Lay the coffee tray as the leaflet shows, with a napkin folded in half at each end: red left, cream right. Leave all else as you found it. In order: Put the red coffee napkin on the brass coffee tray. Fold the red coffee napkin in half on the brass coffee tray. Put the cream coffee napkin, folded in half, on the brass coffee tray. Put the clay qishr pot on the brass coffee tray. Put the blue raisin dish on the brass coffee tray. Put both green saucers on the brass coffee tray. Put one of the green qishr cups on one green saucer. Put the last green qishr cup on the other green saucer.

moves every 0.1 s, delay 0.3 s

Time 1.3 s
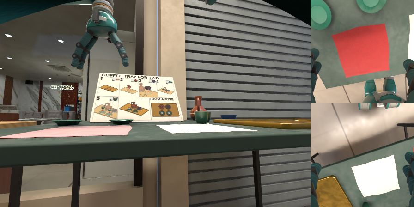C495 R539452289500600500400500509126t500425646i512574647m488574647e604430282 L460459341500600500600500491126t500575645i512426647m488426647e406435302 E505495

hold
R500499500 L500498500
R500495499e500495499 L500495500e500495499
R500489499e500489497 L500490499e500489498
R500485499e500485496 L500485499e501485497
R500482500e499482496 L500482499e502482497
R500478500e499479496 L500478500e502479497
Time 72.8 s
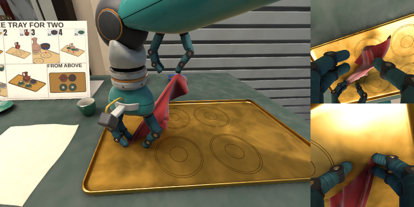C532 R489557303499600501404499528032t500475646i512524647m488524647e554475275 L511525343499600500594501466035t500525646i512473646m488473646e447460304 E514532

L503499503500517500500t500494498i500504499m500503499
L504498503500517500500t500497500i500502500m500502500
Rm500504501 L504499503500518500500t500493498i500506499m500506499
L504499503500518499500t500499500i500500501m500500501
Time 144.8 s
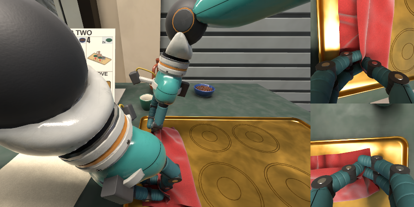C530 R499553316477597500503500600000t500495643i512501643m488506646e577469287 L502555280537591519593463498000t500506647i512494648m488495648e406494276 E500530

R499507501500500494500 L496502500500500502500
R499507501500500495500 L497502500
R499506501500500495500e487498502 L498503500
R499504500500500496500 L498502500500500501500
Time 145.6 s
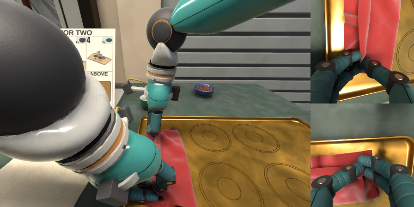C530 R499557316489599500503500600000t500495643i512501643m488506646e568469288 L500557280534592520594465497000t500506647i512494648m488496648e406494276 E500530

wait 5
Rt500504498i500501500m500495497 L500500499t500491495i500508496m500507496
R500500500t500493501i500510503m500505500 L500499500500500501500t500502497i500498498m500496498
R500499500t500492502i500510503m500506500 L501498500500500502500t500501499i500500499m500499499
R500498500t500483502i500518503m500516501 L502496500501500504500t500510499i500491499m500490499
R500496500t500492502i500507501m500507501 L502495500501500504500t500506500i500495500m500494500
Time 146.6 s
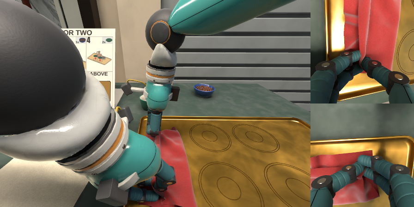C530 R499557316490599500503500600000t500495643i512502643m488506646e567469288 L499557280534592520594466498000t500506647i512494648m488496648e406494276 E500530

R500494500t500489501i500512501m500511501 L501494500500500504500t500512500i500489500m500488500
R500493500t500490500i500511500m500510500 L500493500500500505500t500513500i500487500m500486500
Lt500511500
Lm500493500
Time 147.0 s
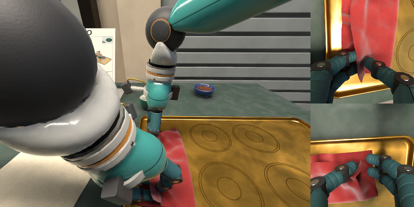C530 R499556316490599500503500600018t500482645i512516646m488517646e567468288 L500555280530593521595470497006t500513645i512489646m488490646e409493278 E500530

hold
L500500500
hold
R500500500
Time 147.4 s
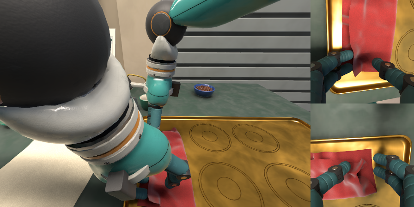C530 R499555316490599500503500600036t500473645i512526646m488526646e568467288 L500554280526594521597474497030t500524645i512477647m488477646e411491279 E500530

hold
L501500500
hold
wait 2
R500498500 L499498500
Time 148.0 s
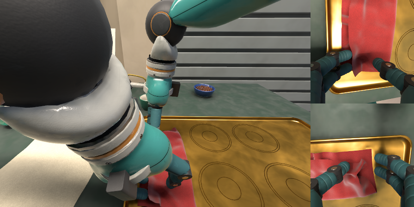C530 R499555316490599500503500600038t500472645i512527646m488527646e568467288 L500554280526594521597474497032t500525645i512476647m488477646e412491279 E500530

R500495500 L499496500
R501492501500500499500 L498492500
R501490500500500498500 L497489500499500501500e499488503
R502486500500500498500 L496487501498500502500
R503484500500500498500 L494487502498501502500
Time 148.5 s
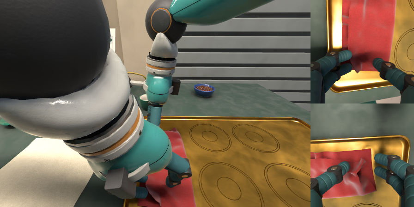C530 R499553316490600500503500600038t500472645i512527646m488527646e568467288 L500552280526594520597474497032t500525645i512476647m488477646e411491280 E500530

R506483500500500498500 L489486505496501502500
R509482500500500497500 L484486507494501503500
R510481500500500497500 L483485509493501504500
R510482499500500497500 L482486509492501505500
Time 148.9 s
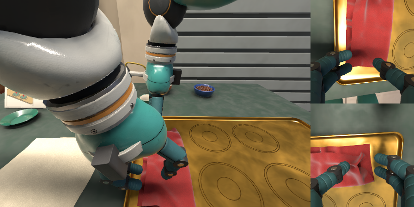C530 R500547316493600500503500600038t500472645i512527646m488527646e568463288 L497547280523596518597477497032t500525645i512476647m488477646e410485281 E500530

R511483500e505485498 L483486509492502504500
R509484500499500498500 L484487508493502504500
R508488500 L487490506495501503500
R505492500500500498500 L492494503496500502500
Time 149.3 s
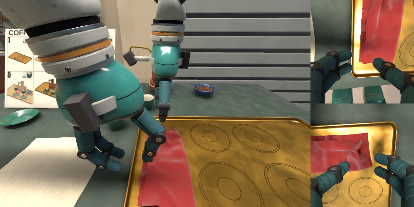C530 R505539316497600501503499600038t500472645i512527646m488527646e571458288 L489540284518598507598483498032t500525645i512476647m488477646e405478280 E500530

L496497501498500501500
hold
hold
hold
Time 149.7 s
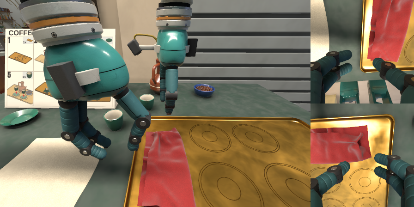C530 R508534316500600501503499600038t500472645i512527646m488527646e573453287 L485537286514599499599486498032t500525645i512476647m488477646e402473279 E500530

R499503501500502500500t500501500
R497507501500504500500t500500501
R494513500500507500500t500504499i500497499m500497499
R492517500500510500500t500503500i500497500m500497500
R491520500500512501500t500503499i500498500m500498500
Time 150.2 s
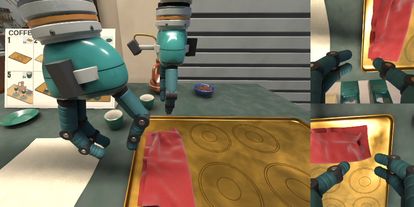C530 R508535316500600500504500600038t500472645i512527646m488527646e572453287 L484536286514599499599486497032t500525645i512476647m488477646e402473279 E500530

R490520500500512501500t500506499i500496500m500496500
R491520500500511500500t500500501i500501500m500501500
R491519500500510500500t500503500i500497500m500497500
R493517500500507500500t500500501
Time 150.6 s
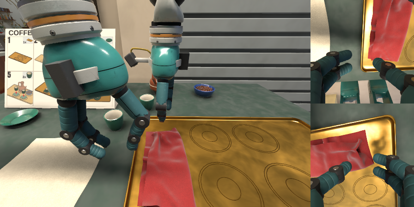C530 R504542316500600500518500598032t500475645i512525646m488524646e569458288 L484536286514599499599486497032t500525645i512476647m488477646e402473279 E500530

R496515500500504500500t500504499
R498512500500502500500t500501500
R499511500t500504499i500498500m500498500e496503500
R499510500t500499500i500500501m500500501
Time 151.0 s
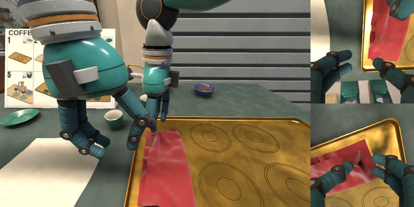C530 R501550316500600500532500595028t500478645i512522646m488522646e564463289 L484536286514599499599486497032t500525645i512476647m488477646e402473279 E500530

R499509500
R500508500
R500505501t500499501
hold
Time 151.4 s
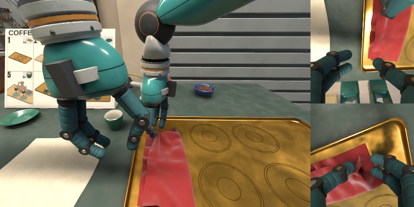C530 R500555317500600500534500594023t500480645i512521646m488521646e562466289 L484536286514599499599486497032t500525645i512476647m488477646e402473279 E500530

hold
hold
Rt500504500i500495500m500495500
Rt500504499i500496499m500497499
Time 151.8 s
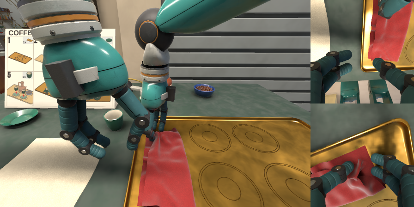C530 R500557317500600500534500594026t500478646i512521647m488521647e562468289 L484536286514599499599486497032t500525645i512476647m488477646e402473279 E500530

R500501500t500503500i500496500m500496500
Rt500503499i500497499m500497499
Rt500503500i500497500m500497500
Rt500501500i500499500m500499500
Rt500504499i500497499m500497499
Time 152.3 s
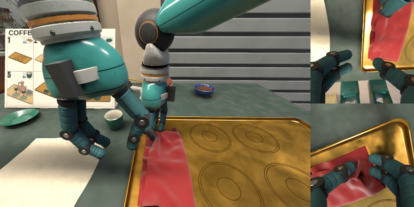C530 R500558317500600500534500594019t500482645i512518647m488518647e562468289 L484536286514599499599486497032t500525645i512476647m488477646e402473279 E500530

Rt500501500i500499500m500499500
Rt500503499i500497499m500497499
Rt500501501i500498501m500498501
Rt500501500i500499500m500499500
Rt500504499i500497499m500497499
Rt500501500i500499500m500499500
Rt500504499i500497499m500497499
Rt500503501i500497501m500497501
Ri500496501m500496501
Rt500503501
Rt500504500i500495500m500495500
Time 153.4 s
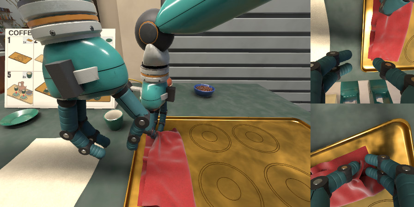C530 R500558317500600500534500594007t500488645i512512646m488512646e562468289 L484536286514599499599486497032t500525645i512476647m488477646e402473279 E500530

Rt500505500i500494500m500494500
Rt500505500i500494500m500494500
Rt500505500i500494500m500494500
R500501500t500503499i500497499m500496499
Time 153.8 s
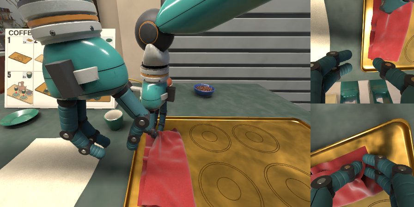C530 R500558317500600500534500594000t500492645i512508647m488508647e562468289 L484536286514599499599486497032t500525645i512476647m488477646e402473279 E500530

Rt500507497i500494497m500493497
Rt500511495i500492496m500490495
R500501500t500512494i500492496m500489495
Rt500511495
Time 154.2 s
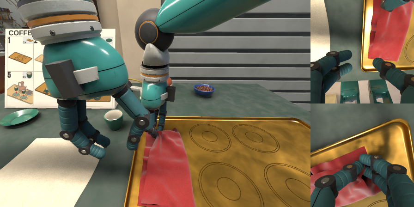C530 R500558317500600500534500594000t500494646i512502646m488505648e562468289 L484536286514599499599486497032t500525645i512476647m488477646e402473279 E500530

hold
R499500500i500494497
R499499501
R499497501
R498496502
R497496502
R496497502
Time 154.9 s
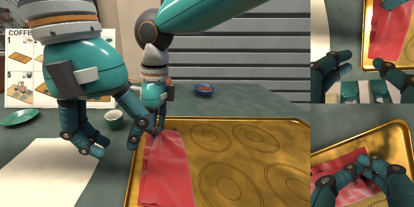C530 R500557317500600500534500594000t500495646i512501646m488505648e561468289 L484536286514599499599486497032t500525645i512476647m488477646e402473279 E500530

R496498503
R496499503
R495500503
R495500503
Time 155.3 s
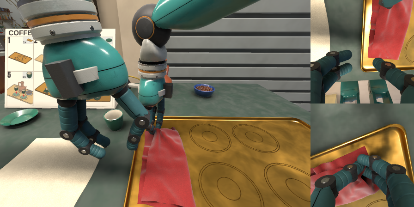C530 R498556318500600500534500594000t500495646i512501646m488505648e560467289 L484536286514599499599486497032t500525645i512476647m488477646e402473279 E500530

R496500503
R496500503
R496500502
R497500501
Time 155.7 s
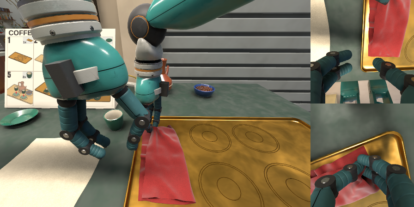C530 R496556319500600500534500594000t500495646i512501646m488505648e558468289 L484536286514599499599486497032t500525645i512476647m488477646e402473279 E500530

R499500501
R500500501
hold
hold
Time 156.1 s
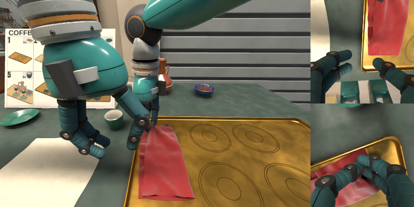C530 R495556320500600500534500594000t500495646i512501646m488505648e556468289 L484536286514599499599486497032t500525645i512476647m488477646e402473279 E500530

L504503500501500501500
L508507500502500502500
L514511501502500504500t500496499i500503499m500502499
L519515501503500505500t500499500i500501500m500499500
L521516501504500506500t500497500i500502500m500502500
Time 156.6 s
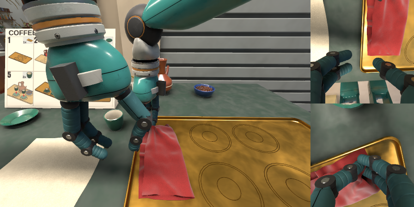C530 R495556320500600500534500594000t500495646i512501646m488505648e556468289 L486537286513599500599487497032t500525645i512476647m488477646e403473279 E500530

L520516500504500506500t500500501m500501501
L519516500504500505500t500498500i500502500m500502500
L518516500503500504500t500501500i500500501m500500501
L516516500502500502500
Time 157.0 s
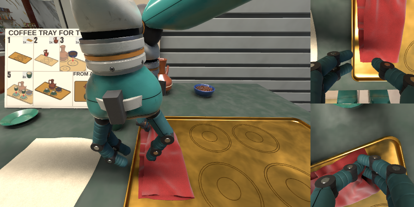C530 R495556320500600500534500594000t500495646i512501646m488505648e556468289 L493544286505600505600495497028t500523645i512478646m488477646e414477284 E500530

L513515500t500501500i500499500
L511515501
L509514501m500500499
L505511500
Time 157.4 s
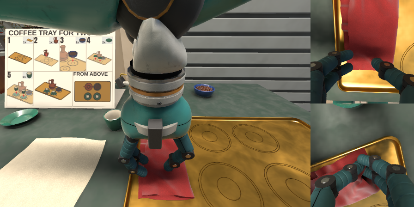C530 R495556320500600500534500594000t500495646i512501646m488505648e556468289 L501551286500600508600500497028t500523645i512478647m488478647e426481286 E500530

L503508500
L502506500
L501505500
L500504501
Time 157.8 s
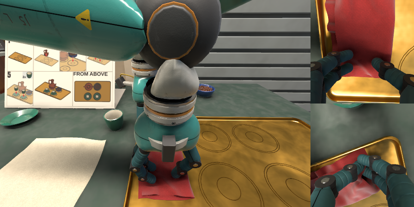C530 R495556320500600500534500594000t500495646i512501646m488505648e556468289 L504557287500600509600500497029t500523645i512478647m488478646e430485286 E500530

Lm500500501
L500503500
hold
Lm500499502
hold
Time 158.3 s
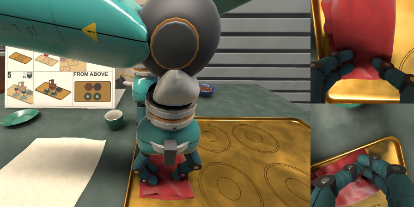C530 R495556320500600500534500594000t500495646i512501646m488505648e556469289 L505558287500600509600500497028t500523645i512478647m488479646e431486286 E500530

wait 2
R500500500 L501503499500502500500m500498502
L501503499500503500500
R501501501 L502504499500504499500
L502504498500505499500
L502504498500505499500
R500500501 L502504498500504499500
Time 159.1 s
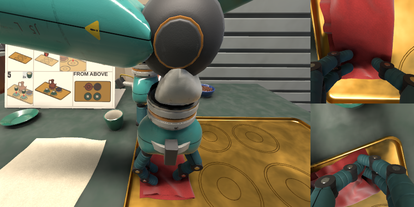C530 R495556320500600500534500594000t500495646i512501646m488505648e556469289 L505558287500600509600501494028t500523645i512478647m488478646e432485286 E500530

R500501501 L502503498500504500500
L501504499500504500500
L500504499
L500504499500501499500m500499501
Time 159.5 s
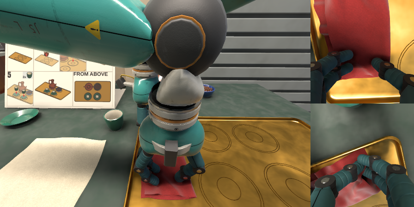C530 R495556320500600500534500594000t500495646i512501646m488505648e556469289 L506558286501600509599500487028t500523645i512478647m488478647e432485286 E500530

hold
hold
L499504499499500499500
L499504499498500500500
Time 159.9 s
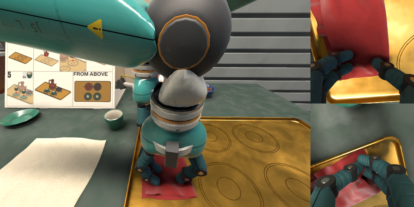C530 R495556320500600500534500594000t500495646i512501646m488505648e556469289 L506558286501600509599501483029t500523645i512478647m488477647e433485286 E500530

L500504499496500500500
L500504499495500500500m500499501
R501500500 L499504499496501500500
L499504499497502500500
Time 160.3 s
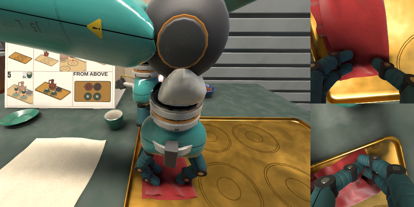C530 R495556320500600500534500594000t500495646i512501646m488505648e556469289 L506558286501600507599501483028t500523645i512478647m488478647e433485286 E500530

L499504499498503500500
R501501501 L499504499499504500500
L499504499500505500500
R501500501 L499504499500505500500
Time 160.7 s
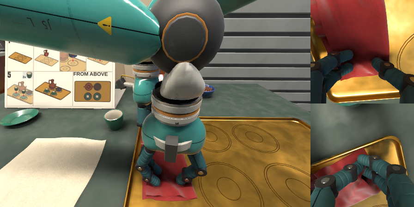C530 R495556320500600500534500594000t500495646i512501646m488505648e556469289 L506558286500600502598500481028t500523645i512478646m488478646e433485286 E500530

R501500500 L499504499500505500500
R501500500 L499504499500505500500m500497501
L499504499499504500500
L499504499499503500500
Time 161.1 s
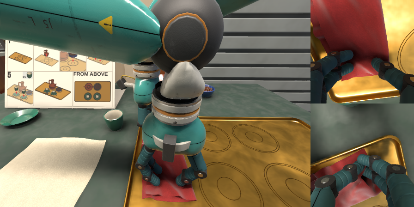C530 R495557320500600500534500594000t500495646i512501646m488505648e557469289 L506558285500600501597501474028t500523645i512478646m488479646e433485286 E500530

hold
Lt500501501m500496502
hold
hold
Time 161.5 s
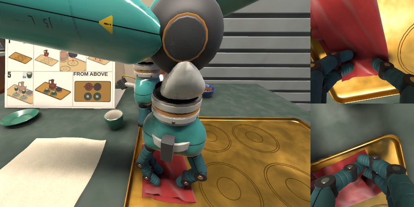C530 R496557320500600500534500594000t500495646i512501646m488505648e557469289 L506558285500600501595500468027t500523645i512478646m488479646e433484286 E500530

R501500500 L499502500
R502500500 L499501500
R503501500 L499498500m500496501
R503502500 L500494500
R503502500t500506497i500498499m500494497 L500491500m500499500
R503502500t500502498i500502500m500497498 L500490500m500502499
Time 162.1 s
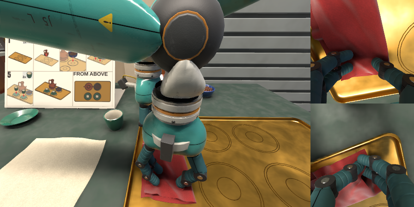C530 R496556320500600500534500594000t500495646i512501646m488505648e557469289 L506558285500600501595500468029t500523646i512478646m488477647e433484286 E500530

Rt500490500i500513501m500509499 L500489500
R500500499t500497500i500505501m500501499 L500489500t500500499
R500497499t500489500i500512500m500510499 L500491499m500502499
R501496500t500497500i500504500m500503500 L500493499
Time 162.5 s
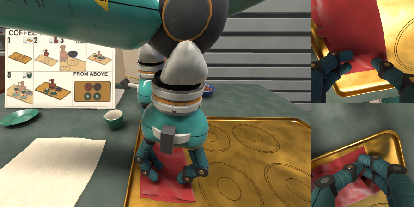C530 R498557320500600500534500594000t500494646i512502646m488506647e558469289 L506554285500600501595500468030t500524646i512478646m488476647e433482287 E500530

R501494500t500489500i500511500m500511500 L500495500m500501500
R500493500t500487500i500514500m500514500 L500496500
R499495500
hold
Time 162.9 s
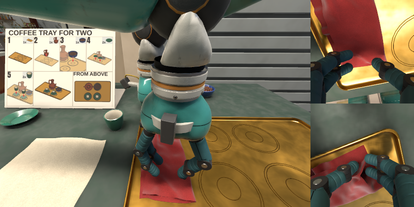C530 R498556320500600500534500594009t500486646i512512647m488512646e559468289 L506550285500600501595500468029t500523645i512478646m488478646e432480287 E500530

R500500500
hold
L500500500
R501498500500499500500 L497498500500499500500
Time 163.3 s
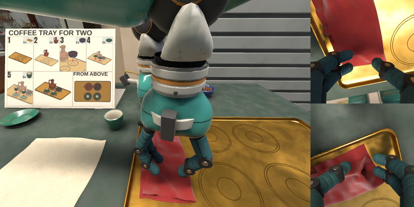C530 R498554320500600500534500594035t500473646i512525647m488526646e559467289 L506549285500600501595500468029t500523645i512478646m488478647e432479287 E500530

R503495499500497500500 L494496501500498500500m500499500
R504490498500494500500 L487492502500496499500
R505486497500491500500 L482490503500495500500t500501500i500499500m500498500
R505483497500490500500e508486500 L479489503500494500500m500499500
R505483497500489500500e507486499 L478489503500493500500t500502500i500498500m500499500e478489497
